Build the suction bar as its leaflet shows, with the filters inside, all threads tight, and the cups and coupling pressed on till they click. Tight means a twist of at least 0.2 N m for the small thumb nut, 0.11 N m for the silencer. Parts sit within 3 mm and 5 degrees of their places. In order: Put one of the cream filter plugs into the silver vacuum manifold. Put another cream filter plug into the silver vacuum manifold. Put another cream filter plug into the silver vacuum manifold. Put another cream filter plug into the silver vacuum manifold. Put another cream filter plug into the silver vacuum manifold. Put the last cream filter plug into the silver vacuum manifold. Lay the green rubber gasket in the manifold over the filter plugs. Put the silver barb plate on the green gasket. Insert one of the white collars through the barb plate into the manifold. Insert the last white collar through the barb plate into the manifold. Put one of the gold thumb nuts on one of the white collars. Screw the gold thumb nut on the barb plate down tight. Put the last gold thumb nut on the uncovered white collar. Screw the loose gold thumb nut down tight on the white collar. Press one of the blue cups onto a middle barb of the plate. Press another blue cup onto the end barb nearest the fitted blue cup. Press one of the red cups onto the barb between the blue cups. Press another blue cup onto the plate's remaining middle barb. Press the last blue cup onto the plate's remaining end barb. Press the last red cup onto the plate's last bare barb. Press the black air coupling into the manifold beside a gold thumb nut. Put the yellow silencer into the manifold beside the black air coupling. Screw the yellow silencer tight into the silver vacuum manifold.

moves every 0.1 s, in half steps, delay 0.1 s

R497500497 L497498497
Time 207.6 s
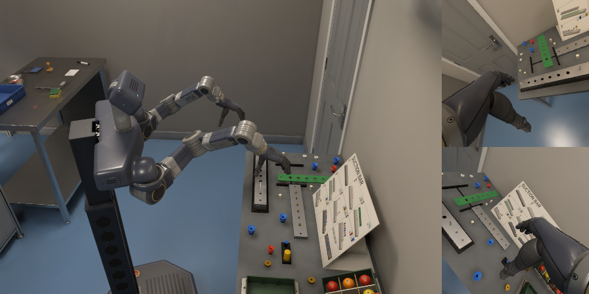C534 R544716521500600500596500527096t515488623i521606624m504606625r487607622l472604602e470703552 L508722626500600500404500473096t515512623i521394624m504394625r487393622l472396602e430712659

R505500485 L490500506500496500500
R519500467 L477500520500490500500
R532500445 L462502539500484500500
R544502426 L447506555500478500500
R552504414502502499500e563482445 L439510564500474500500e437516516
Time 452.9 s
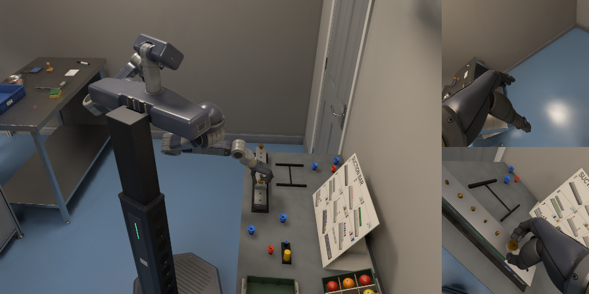C534 R542773575499600500599500515034t515523624i523571625m506571625r490540566l479539560e441721578 L400710700500600500499500400096t515512623i521394624m504394625r487393622l472396602e341699638

Ri500488500m500489500
Rt500509500i500495500m500495500
R500500497500502500500t500499500m501500500
R499500498500508500500t501513496i499492497m500495497r500500499l500500499
R499502498501536502500t503525490i498485494m499488494r500500497l501500497
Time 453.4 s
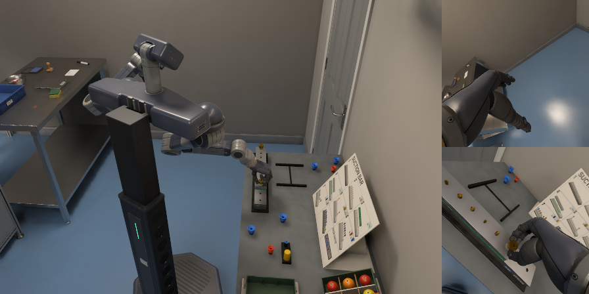C534 R542773575500600500599500514020t515529625i524564626m506563626r490540566l479539560e440719579 L400710700500600500499500400096t515512623i521394624m504394625r487393622l472396602e341699638

R499502496501564502500t504533485i497481492m499484492
R500500497500568500500r500500497l501501497
R499500498499560498500t505531486i496480493m500485493r500500497l501500497e548378573
R500500500500558500500t506531486l500500498e542412548
R501500502501558502500t507531486m499484493r500500497l500500498e521474518
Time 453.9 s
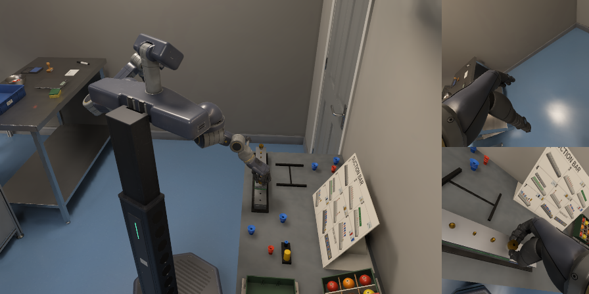C534 R542773575499600501592501461015t513532623i525563625m507561625r490540561l479539555e449689599 L400710700500600500499500400096t515512623i521394624m504394625r487393622l472396602e341699638

R500500500500560500500e503524497
R500498500499550498500t509532486r500501497l500501498
R502498499500526500500
R502500499500508500500
Rt510532485r499501498l500501499
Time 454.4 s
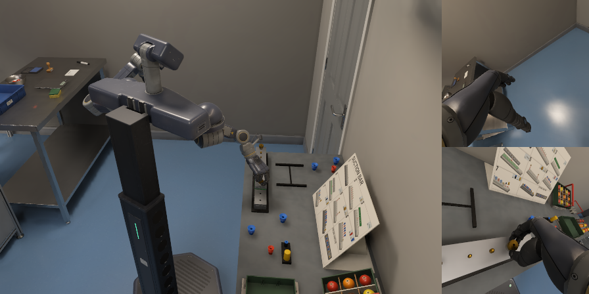C534 R542773575500600501570501429015t512532624i524562626m507561625r491541558l479540552e450693598 L400710700500600500499500400096t515512623i521394624m504394625r487393622l472396602e341699638

hold
R502500499501508502500
R502500499501522502500
R502498499500532500500
R499498498500534500500t511532485r500501499l500501499
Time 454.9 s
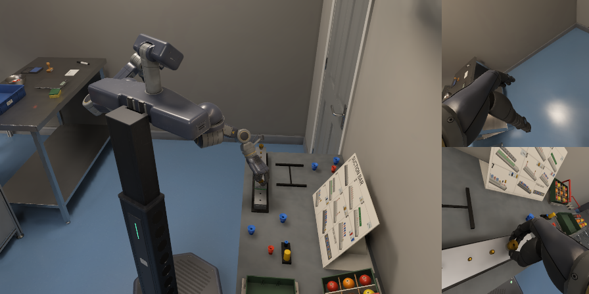C534 R542773575500600501562501422015t513532624i524562626m507561625r490542556l478541552e452695599 L400710700500600500499500400096t515512623i521394624m504394625r487393622l472396602e341699638

R499500498502534499500e522500510
R499500498501536502500
R500498497501530502500
R500498497500516500500
hold
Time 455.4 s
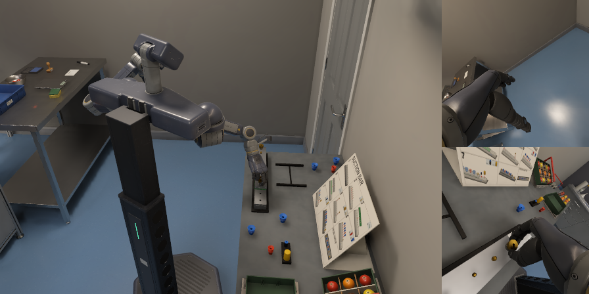C534 R542773575500600501537501407015t514532624i525562626m507561625r490543555l478542551e457695601 L400710700500600500499500400096t515512623i521394624m504394625r487393622l472396602e341699638

hold
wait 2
R502498499t511532485i496480492m498483492
R500498500
hold
hold
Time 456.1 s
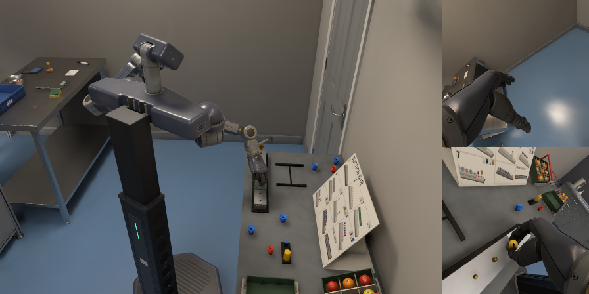C534 R542773575500600500537500407015t514532624i525562626m507561625r490543555l478542551e457695601 L400710700500600500499500400096t515512623i521394624m504394625r487393622l472396602e341699638

R500498500501516502500
R500498500501530502500
R500498500500536500500e533492513
R500498500502536499500
R500498500503536500500t512533485
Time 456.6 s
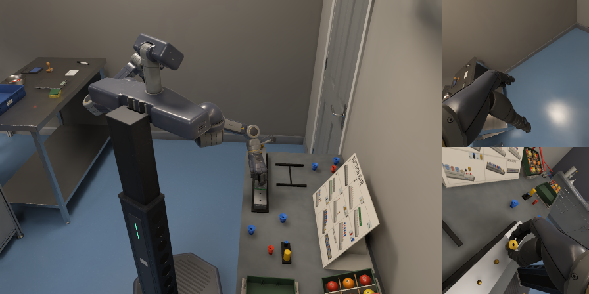C534 R541773576501600500517500401015t515532624i525562626m507561625r490543555l478542551e463694604 L400710700500600500499500400096t515512623i521394624m504394625r487393622l472396602e341699638

R498498501501534502500
R498498501501522502500
hold
hold
R498498501500518500500
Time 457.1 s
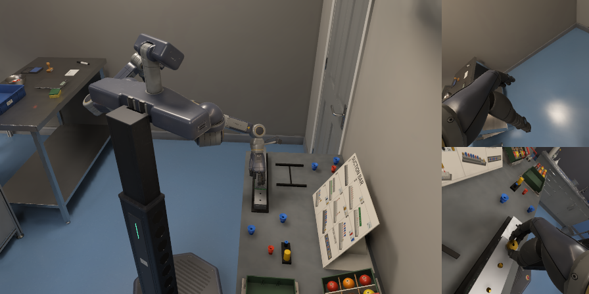C534 R541773576500600501498501400015t515532624i525562626m507561625r490543555l478542551e467694605 L400710700500600500499500400096t515512623i521394624m504394625r487393622l472396602e341699638

R498498501500532500500e535492509
R500498500501536502500
R501498502503538500500t513533484i495479491m498485492
R503498500502538499500t513532485i494477490m499489494
R503498500500534500500t513530485m499491495
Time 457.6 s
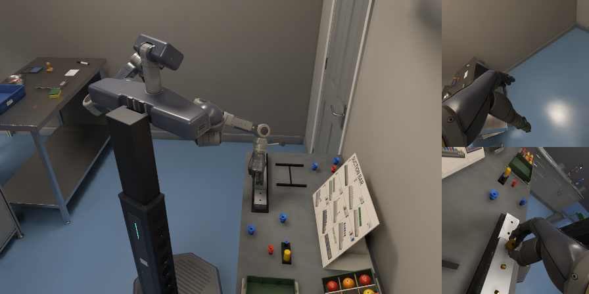C534 R541773576501600501471501404013t515533623i526564626m506557623r490543555l478542551e476693607 L400710700501600500499500400096t515512623i521394624m504394625r487393622l472396602e341699638

R502498499501522502500e530492503
R502498499t513531485i496475490
R503498497502504499500
Rt510530486i498474489m500500501
R508498493502504499500i497473489m500504503
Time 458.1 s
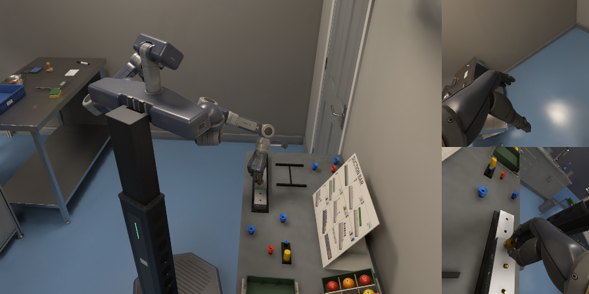C534 R540773577500600501459501409008t518534623i523565626m505549619r490543555l478542551e479692607 L399710700501600500499500400096t515512623i521394624m504394625r487393622l472396602e341699638

R509498495502512499500t509528487i497475490m500497499
R506498495500522500500
R506496495500528500500t509527488i500476491m500495497
R506496495500530500500m500499499e534490502
R506498495500530497500t509525488m500501500e531488502
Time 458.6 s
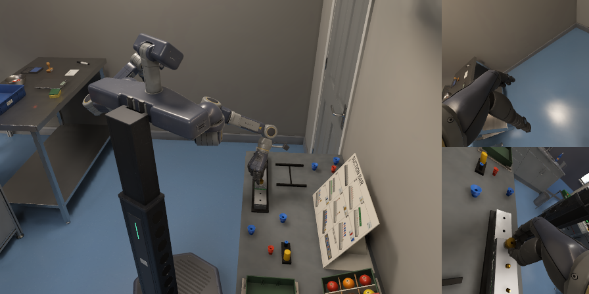C534 R540773577500600501444501417006t516535623i522565626m505546618r490543555l478542551e485691607 L400710700500600500499500400096t515512623i521394624m504394625r487393622l472396602e341699638

R506496495500526497500t509523490i497478492m500502501
R508496493500516500500t510521491i496479493m500503502
R508498493500508500500t510520492i496478492
Ri497478492
Rt511519492
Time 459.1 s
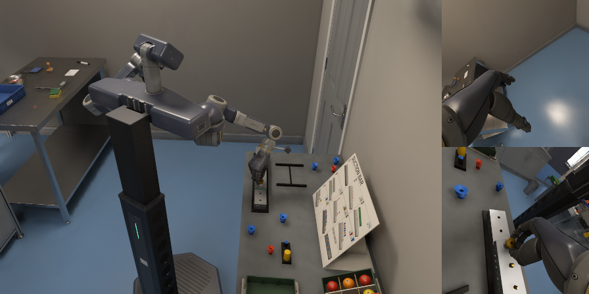C534 R541773578500600501432500427007t514536623i524566626m505549620r490543555l478542551e489691607 L400710700500600500499500400096t515512623i521394624m504394625r487393622l472396602e341699638

Rt509514495i498484495
Rt503505499i498495499
Rt500499500i499501500
Rt500498500i499502500m500502500
R503498495t501497499i500503499m500504500
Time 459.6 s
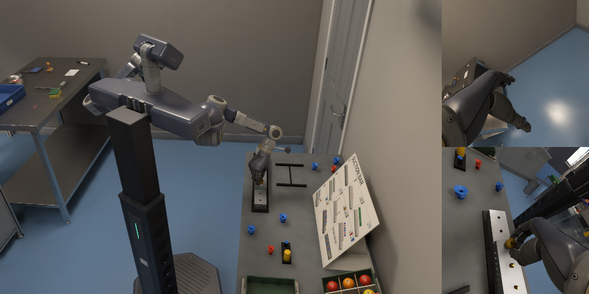C534 R541773577500600501432501427011t512533623i524568627m505550620r490543555l478542551e489691607 L400710700500600500499500400096t515512623i521394624m504394625r487393622l472396602e341699638

Rt501496500i500504500m500505501
Rt502487501i500510499m500520503r500500503l501498503
Rt502486501m501527504r500499504l501497505
Rt501489501i500505499m501528503r500498507l501498506
Ri500500499m501511502r500499503
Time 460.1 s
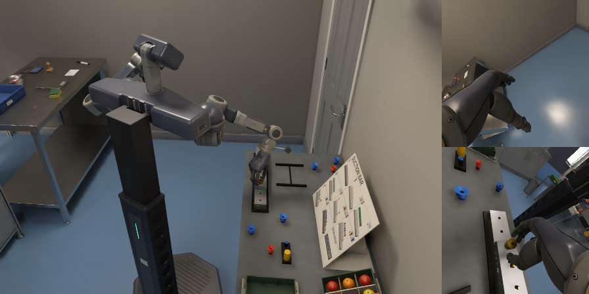C534 R541773577501600500432501427044t515519624i524578626m506578624r490541560l479539555e489690607 L400710700500600500499500400096t515512623i521394624m504394625r487393622l472396602e341699638

Ri500499500m500500501r500500502l500500504
Rm500495500r500500502l500500502
R500496497m500496500l500500502
R502480499500496500500r500500502
R507464502500492500500t501500500r500500502
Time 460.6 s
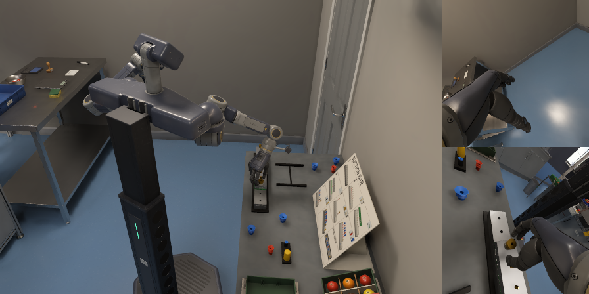C534 R542771577501600500432501426045t514517624i524577626m506576625r490541564l478539559e488690608 L400710700500600500499500400096t515512623i521394624m504394625r487393622l472396602e341699638

R518458508502484499500
R528460513500476500500e497480503
R534470518500468500500r500499501
R543482521500464500500
R544494523500462500500
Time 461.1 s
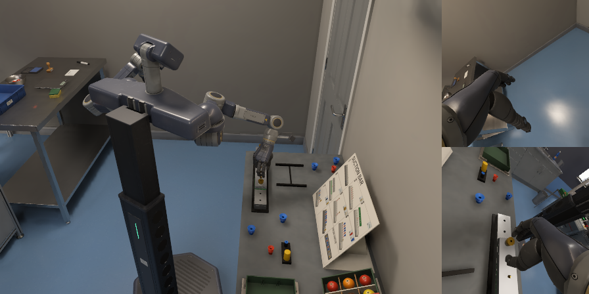C534 R549762582501600501453501412044t515517624i524577626m506576625r490540566l478539559e488687608 L400710700500600500499500400096t515512623i521394624m504394625r487393622l472396602e341699638

R543500521500462500500
R543502521500462500500e507504499
R543504521500462500500
R541506522502462499500
R541508522502462499500
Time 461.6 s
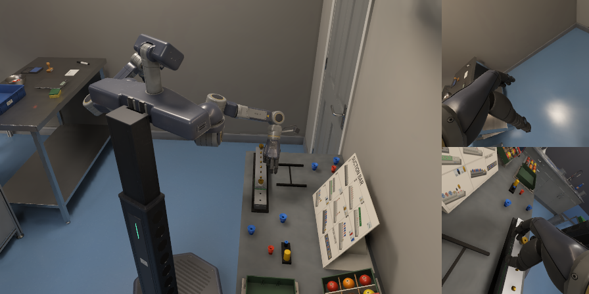C534 R561763589500600501487501401044t515517624i524577626m506576625r490540566l478539559e489689608 L400710700500600500499500400096t515512623i521394624m504394625r487393622l472396602e341699638

R541508522502462499500
R543506521500462500500e511506498
R543506521500462500500
R543508521502462499500
R541508522502462499500
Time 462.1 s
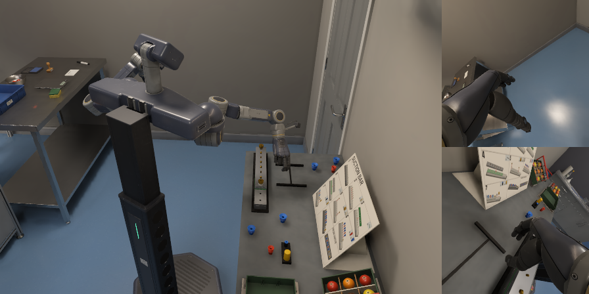C534 R573765596500600501524501403044t515517624i524577626m506576625r490540566l478539559e491692607 L400710700500600500499500400096t515512623i521394624m504394625r487393622l472396602e341699638

R541506522502462499500
R543506521500464497500e514504498
R543506521499464498500
R541506522500462500500
R543508521502462499500
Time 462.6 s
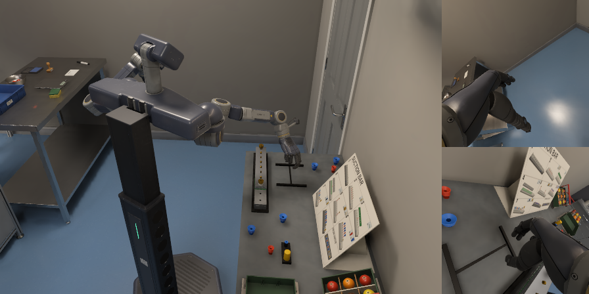C534 R584767603500600500557500418044t515517624i524577626m506576625r490540566l478539559e495694606 L400710700500600500499500400096t515512623i521394624m504394625r487393622l472396602e341699638

R543510521502462499500
R543508521502462499500e520500496
R541508522502462499500e523498496
R541510522502462499500e527500495
R543512521500462500500
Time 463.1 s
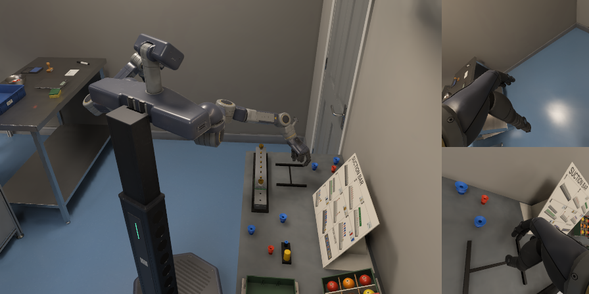C534 R596770609500600500583500444044t515517624i524577626m506576625r490540566l478539559e501694605 L400710700500600500499500400096t515512623i521394624m504394625r487393622l472396602e341699638

R543510521500462500500
R541510522502462499500
R541512522502462499500
R541512522502462499500
R543512521502462499500e548496482
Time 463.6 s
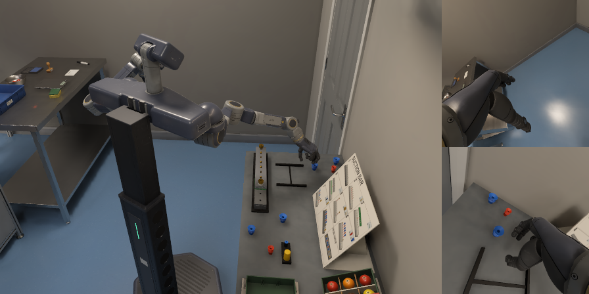C534 R608773616500600500597500477044t515517624i524577626m506576625r490540566l478539559e511695602 L400710700500600500499500400096t515512623i521394624m504394625r487393622l472396602e341699638

R541516520502464499500e552498478
R538518519502466499500e554506474
R530522516502472499500e544512472
R522522510502478499500
R511514504
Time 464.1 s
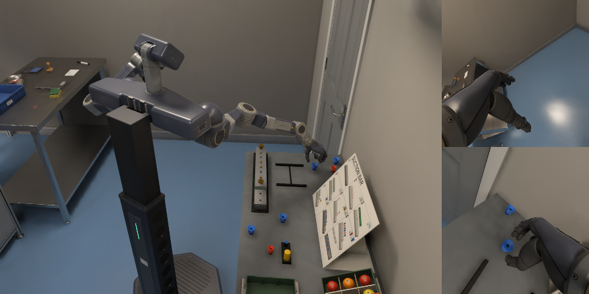C534 R617779622500600500600500507044t515517624i524577626m506576625r490540566l478539559e523696595 L400710700500600500499500400096t515512623i521394624m504394625r487393622l472396602e341699638

hold
hold
hold
R499514496500500500500
R500530494
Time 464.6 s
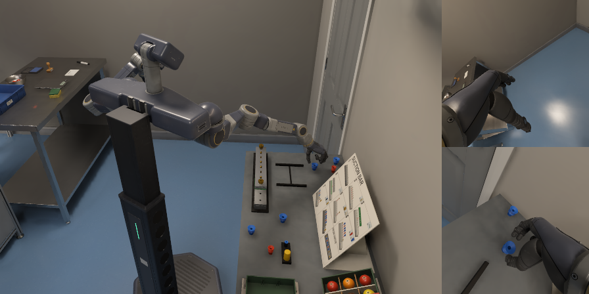C534 R618780622500600500600500508044t515517624i524577626m506576625r490540566l478539559e524698594 L400710700500600500499500400096t515512623i521394624m504394625r487393622l472396602e341699638

R500532494
R500522497
R499512496
hold
hold
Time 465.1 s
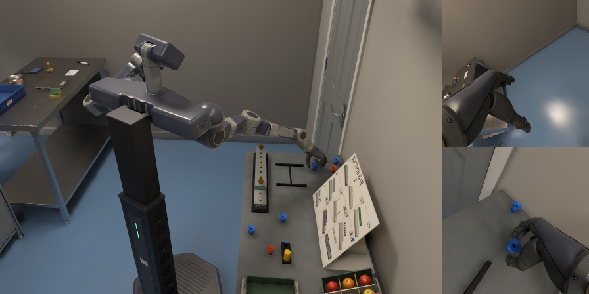C534 R618786622500600500600500507044t515517624i524577626m506576625r490540566l478539559e526702591 L400710700500600500499500400096t515512623i521394624m504394625r487393622l472396602e341699638

hold
R499498498
hold
Rt500508500i500491500m500492500
Rt500512500i500488500m500488500
Ri500487500m500488500
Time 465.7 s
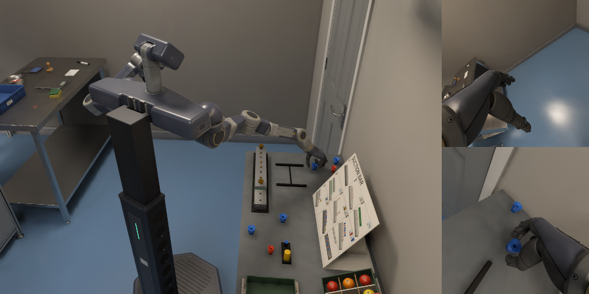C534 R618786622500600500600500507036t515521624i524572626m506572625r490540566l478539559e526702591 L400710700500600500499500400096t515512623i521394624m504394625r487393622l472396602e341699638

Rt500510500i500489500m500489500
Rt500500499i500499500m500499500
Rt500505498i499499498m500498498r500500499
Rt501510497i499498498m500497497r500500497l501500497
Rt501512497i499496498m500495497
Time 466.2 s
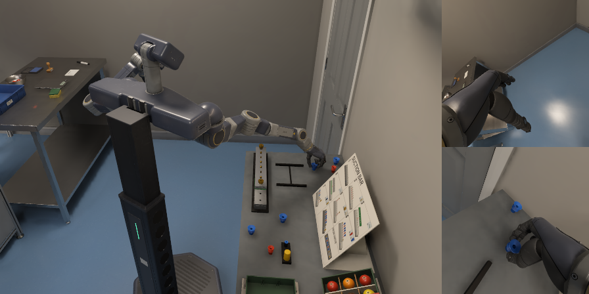C534 R618786622500600500600500507025t515525624i524565625m506566625r490540565l478539559e526702591 L400710700500600500499500400096t515512623i521394624m504394625r487393622l472396602e341699638

R495488497r500500497
R488472495i499495499r500500497l501500498
R468458497l500500498
R441452496r500500497l500500498e439440551
R419452496r500500497l500500498e423432552
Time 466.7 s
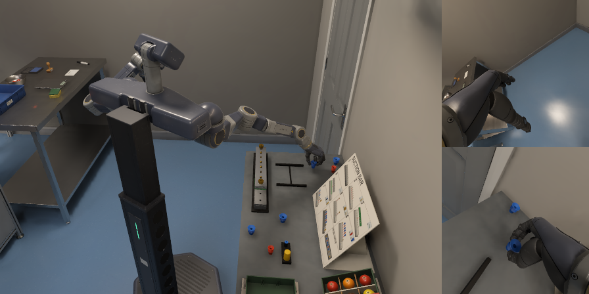C534 R613780622500600501600500508022t516528623i523564625m507565624r490540561l479540555e517693600 L400710700500600500499500400096t515512623i521394624m504394625r487393622l472396602e341699638

R407456494e415432543
R401460491m499495499r500501498l500501498e414436533
R400464492498502501500e413444526
R400470492
R400470492i500495499r500501499l500501499
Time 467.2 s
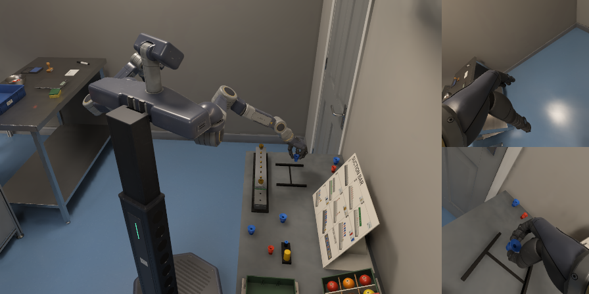C534 R586769621501600500600499507021t516528623i523564625m506564625r490540558l478541552e492675608 L400710700500600500499500400096t515512623i521394624m504394625r487393622l472396602e341699638

R400472492500502500500
R398476493e407472494
R400480492t500509498r499501499l500501499
R403486492
R415496495501502502500
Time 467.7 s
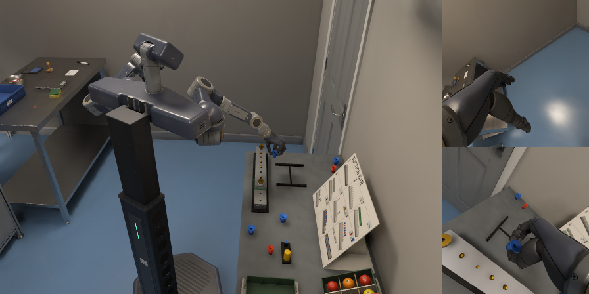C534 R558763619501600500600499506021t515528623i524563625m506564625r490542556l478542551e466668606 L400710700500600500499500400096t515512623i521394624m504394625r487393622l472396602e341699638

R437508495r500502499
R463512495
R486506496
hold
hold
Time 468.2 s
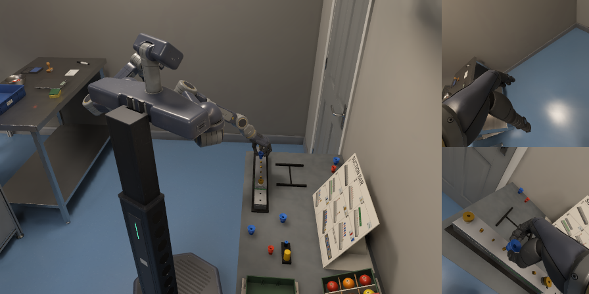C534 R546764619500600501600499505021t515528623i524563625m506564625r490543555l478542551e456670603 L400710700500600500499500400096t515512623i521394624m504394625r487393622l472396602e341699638

hold
R500508500497500500500
R501516502496500498500e498528501
R503518500
R502518499
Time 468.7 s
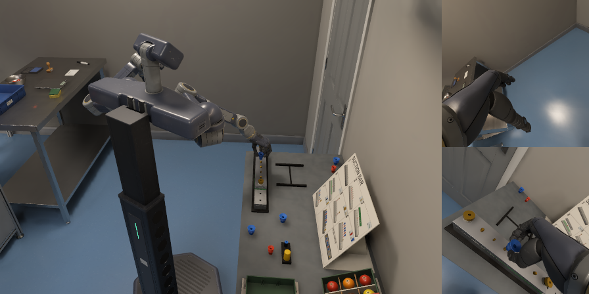C534 R546766619501600499600499505021t515528623i524563625m506564625r490543555l478542551e456674603 L400710700500600500499500400096t515512623i521394624m504394625r487393622l472396602e341699638

R500518497
R500514497
R500508497
hold
hold
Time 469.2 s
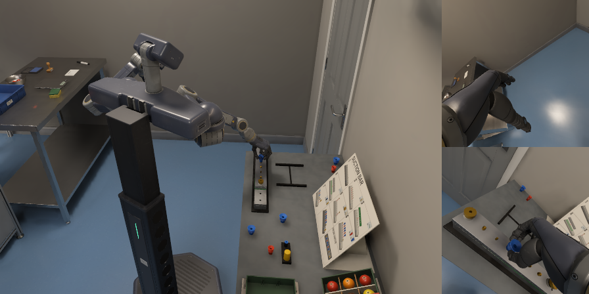C534 R546769619501600499600499505020t515529623i524563625m506564625r490543555l478542551e456676603 L400710700500600500499500400096t515512623i521394624m504394625r487393622l472396602e341699638

hold
R500506497t502513497i499493498m500493498r500500501l501499501
R500510497t503525491i498487495m500487495r500499502
R500512497t505537483i497481492m500481491r500499501
R499514496t504538483
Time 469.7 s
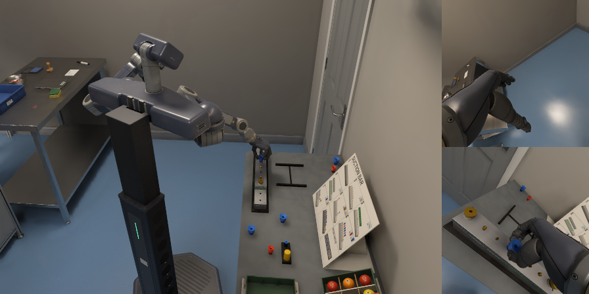C534 R546771619501600499600499505020t515529623i524562625m506564625r490543557l478541552e456677603 L400710700500600500499500400096t515512623i521394624m504394625r487393622l472396602e341699638

R499512496m499480491
R499514496t505538482i496482493r500501499l500500499
R499520496t505539482
R499524496
hold
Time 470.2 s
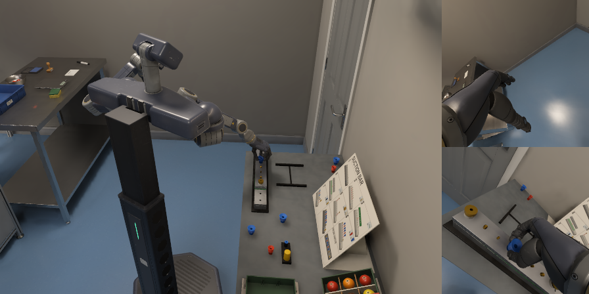C534 R546772619502600499600498505020t515528624i525561625m508565625r490543556l478541551e457679603 L399710699501600500499500400096t515512623i521394624m504394625r487393622l472396602e341699638

hold
R499512496t504536484i496483494m497481492
R499504496t504532487i497486495m497483493
R499496496t503529489i497487495m497485494
R499490496500500500500t503527491i498488496m499486495
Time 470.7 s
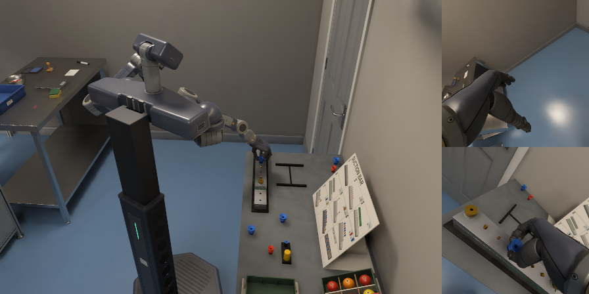C534 R546772620501600499600499505021t515528624i524561625m506565625r490543556l478541551e456678603 L400710700500600500499500400096t515512623i521394624m504394625r487393622l472396602e342699639

R499490496t503525491i498489496
Rt503524492m500487495
Rt502523492i497490496
Rt502522493
Rt501517495i498492497m500490496
R500492494t501506499i500497499m500497499
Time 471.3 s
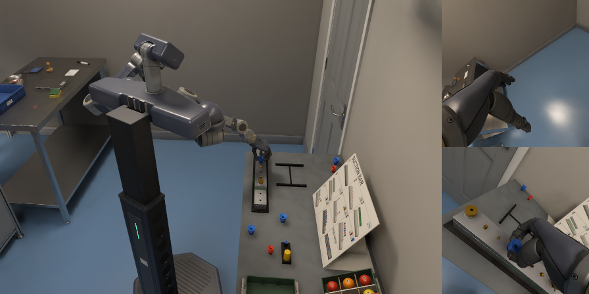C534 R546772620502600499600499505022t515527624i524562625m506566626r490543556l478541551e456678603 L400710700500600500499500400096t515512623i521394624m504394625r487393622l472396602e341699638

Rt500499500i501500500m500501500
Rt500498500i501502500m500502500
Rt500497500i500503500m500503500
Rt500496500i500503500m500503500
Rt500491500i500512500m500510499r500498503l500500503
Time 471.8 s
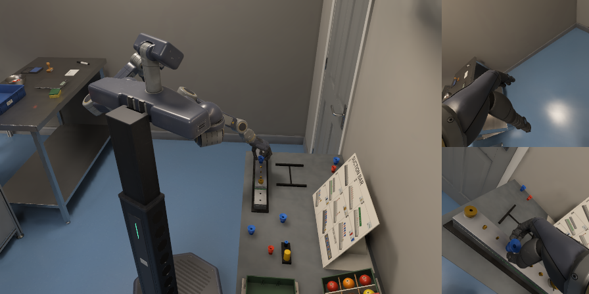C534 R546771619502600499600498505030t515524624i525566625m507570626r490543556l478541551e456678603 L400710700500600500499500400096t515512623i521394624m504394625r487393622l472396602e341699638

Rt500493500i499512500m500507499r500499503l500499503
Ri499508500r500498506l501498506
Rt500499500i499501500l500499504
R500496497l500500503e503492500
R500486497r500500502l500500502
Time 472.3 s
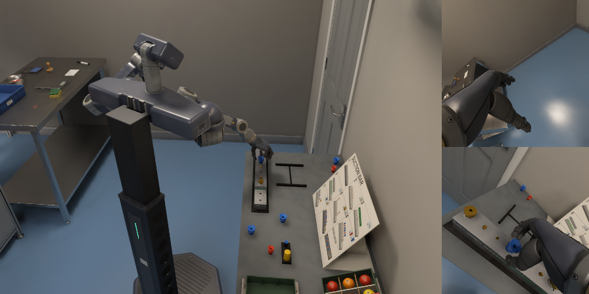C534 R546770619502600499600499505045t515517624i524576625m507577625r490541562l478540557e456677603 L400710700500600500499500400096t515512623i521394624m504394625r487393622l472396602e341699638

R500472497r500500502
R499454498r500500502
R500444497r500500502l501500501
R500450497
R500460494e495472494
